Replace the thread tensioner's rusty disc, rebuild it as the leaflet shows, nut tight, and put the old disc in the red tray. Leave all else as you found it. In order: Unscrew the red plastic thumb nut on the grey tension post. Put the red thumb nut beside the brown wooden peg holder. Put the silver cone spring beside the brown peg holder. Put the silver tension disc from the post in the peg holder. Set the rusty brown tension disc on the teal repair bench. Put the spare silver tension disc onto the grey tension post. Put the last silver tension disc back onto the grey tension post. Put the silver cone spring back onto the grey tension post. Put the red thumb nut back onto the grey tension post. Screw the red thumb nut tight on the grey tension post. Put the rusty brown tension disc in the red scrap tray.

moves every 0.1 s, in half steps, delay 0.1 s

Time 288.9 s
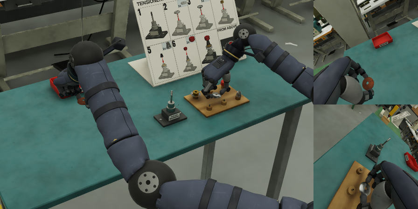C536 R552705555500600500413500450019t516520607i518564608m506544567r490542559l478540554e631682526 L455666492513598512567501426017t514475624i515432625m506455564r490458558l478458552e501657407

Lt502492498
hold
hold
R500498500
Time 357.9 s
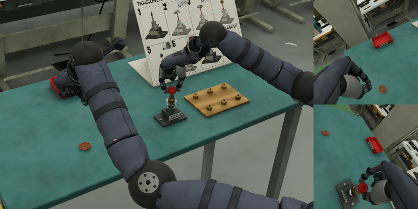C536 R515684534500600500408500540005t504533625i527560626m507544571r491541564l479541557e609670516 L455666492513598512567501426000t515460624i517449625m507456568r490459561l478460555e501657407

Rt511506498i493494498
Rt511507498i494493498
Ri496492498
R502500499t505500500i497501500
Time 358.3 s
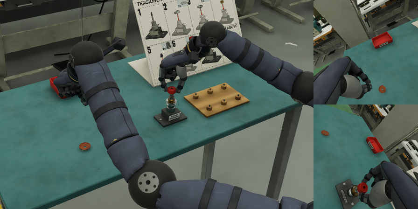C536 R516684534500600500408500540011t513528625i518564626m507544571r491541564l479541557e609670516 L455666492513598512567501426000t515460624i517449625m507456568r490459561l478460555e501657407

Rt503498500i498503500
Rt502496500i499505500
Rt499496499i502503499
Rt491498499i508501499
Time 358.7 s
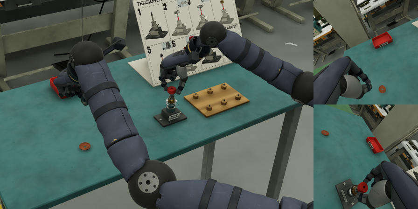C536 R516684534500600500408500540015t517526625i515567626m507544571r491541564l479541557e610670516 L455666492513598512567501426000t515460624i517449625m507456568r490459561l478460555e501657407

R500500500t485503500i514497500
Rt484507500i515494500
Rt491508500i509492500
Rt499509499i501492499
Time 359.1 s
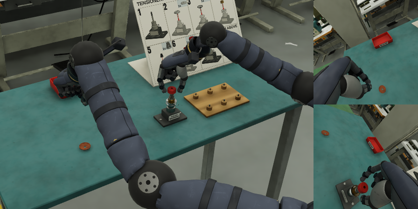C536 R516684534500600500408500540013t503527625i529566626m507544571r491541564l479541557e609670516 L455666492513598512567501426000t515460624i517449625m507456568r490459561l478460555e501657407

Rt505510500i495491499
Rt507509499i494491498
Rt507505500i495494498
Rt508504500
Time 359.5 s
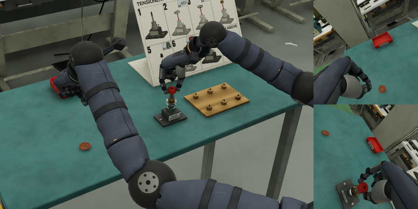C536 R516684534500600500408500540002t502535625i529559626m507544571r491541564l479541557e609670516 L455666492513598512567501426000t515460624i517449625m507456568r490459561l478460555e501657407

Rt509503499i495495498
Rt510504499i494495498
Rt511504499i493495498
Rt511505498i493494497
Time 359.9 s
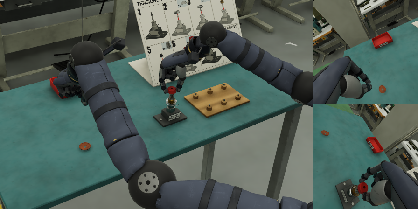C536 R516684534500600500408500540006t505532625i526562626m507544571r491541564l479541557e609670516 L455666492513598512567501426000t515460624i517449625m507456568r490459561l478460555e501657407

Rt510507498i493493498
Rt509508498i495492498
hold
Rt503499500i498502500
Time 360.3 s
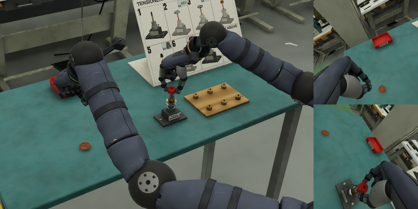C536 R516684534500600500408500540011t515528625i517564626m507544571r491541564l479541557e609670516 L455666492513598512567501426000t515460624i517449625m507456568r490459561l478460555e501657407

Rt502496500i499504500
Rt500496499i499505499
Rt494497499i505503499
Rt487501500i512499500
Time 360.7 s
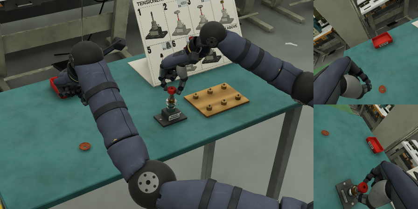C536 R516684534500600500408500540016t518525625i515568626m507544571r491541564l479541557e609670516 L455666492513598512567501426000t515460624i517449625m507456568r490459561l478460555e501657407

Rt484506500i516494500
Rt488508500i512492500
Rt496508500i504492500
Rt503509500i497491499
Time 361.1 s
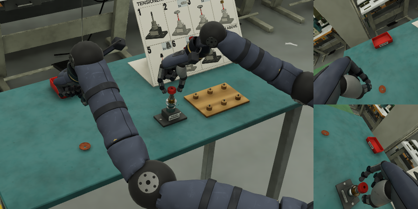C536 R516684534500600500408500540010t501529625i531564626m507544571r491541564l479541557e609670516 L455666492513598512567501426000t515460624i517449625m507456568r490459561l478460555e501657407

Rt507509499i494491498
Rt507505499
Rt507504499i495495498
Rt508504500i495495498
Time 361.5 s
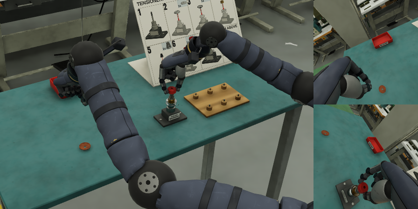C536 R516684534500600500408500540002t502534624i529559626m507544571r491541564l479541557e609670516 L455666492513598512567501426000t515460624i517449625m507456568r490459561l478460555e501657407

Rt508504499i494495498
Rt510504499i494495498
Rt510505498i493495497
Rt510506498i493494497
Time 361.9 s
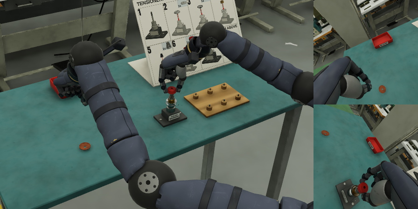C536 R516684534500600500408500540007t506531625i524562626m507544571r491541564l479541557e609670516 L455666492513598512567501426000t515460624i517449625m507456568r490459561l478460555e501657407

Rt510508498i494493498
hold
Rt504500500i498501500
Rt502497500i499503500
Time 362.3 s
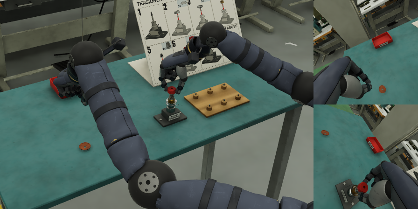C536 R516684534500600500408500540011t516528625i516565626m507544571r491541564l479541557e609670516 L455666492513598512567501426000t515460624i517449625m507456568r490459561l478460555e501657407

Rt502495500i499504500
Rt498497500i503503500
Rt490499500i509501500
Rt484504500i514496500
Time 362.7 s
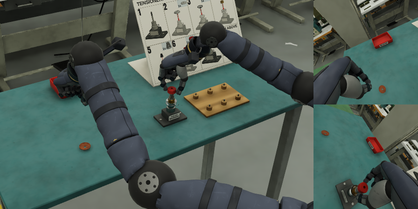C536 R516684534500600500408500540017t517524625i515568626m507544571r491541564l479541557e609670516 L455666492513598512567501426000t515460624i517449625m507456568r490459561l478460555e501657407

Rt485507500i514493500
Rt492508499i508492499
Rt500509499i500492499
Rt506510499i495491498
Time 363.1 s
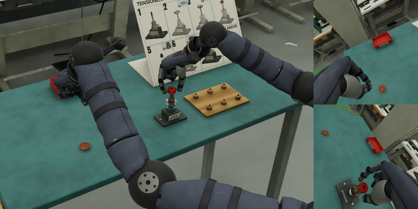C536 R516684534500600500408500540008t500530625i532562626m507544571r491541564l479541557e609670516 L455666492513598512567501426000t515460624i517449625m507456568r490459561l478460555e501657407

Rt507509499i494492498
Rt507504500i495494499
Rt507503500
Rt509503499i495495498
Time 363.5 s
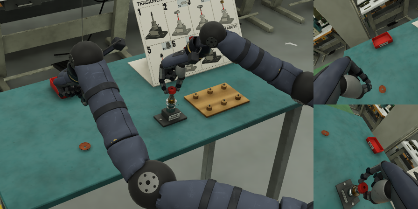C536 R516684534500600500408500540002t502535624i529559626m507544571r491541564l479541557e609670516 L455666492513598512567501426000t515460624i517449625m507456568r490459561l478460555e501657407

Rt510503499i494495497
Rt511504498i493495497
Rt511505498i493494497
Rt510507498i493493498
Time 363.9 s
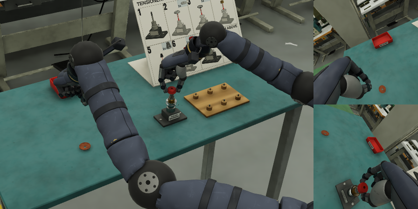C536 R516684534500600500408500540008t508530625i523563626m507544571r491541564l479541557e609670516 L455666492513598512567501426000t515460624i517449625m507456568r490459561l478460555e501657407

Rt508508498
Rt506509498
Rt503498500i499502500
Rt502495500i499505500
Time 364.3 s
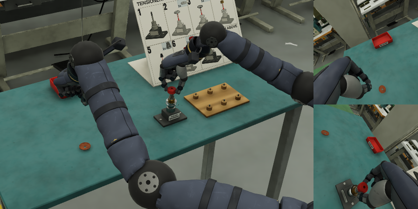C536 R516684534500600500408500540011t516528625i516564626m507544571r491541564l479541557e609670516 L455666492513598512567501426000t515460624i517449625m507456568r490459561l478460555e501657407

Rt499496500i500504500
Rt493498500i506502500
Rt486502500i513498500
Rt484506500i515494500
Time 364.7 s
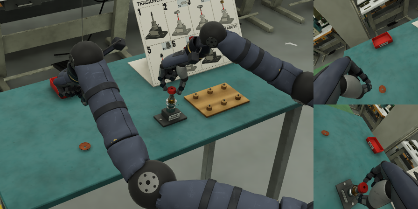C536 R516684534500600500408500540017t515524625i517569626m507544571r491541564l479541557e609670516 L455666492513598512567501426000t515460624i517449625m507456568r490459561l478460555e501657407

Rt489508500i511492500
R500500500t497509499i503492499
Rt504510499i496491498
Rt507509499i494491498
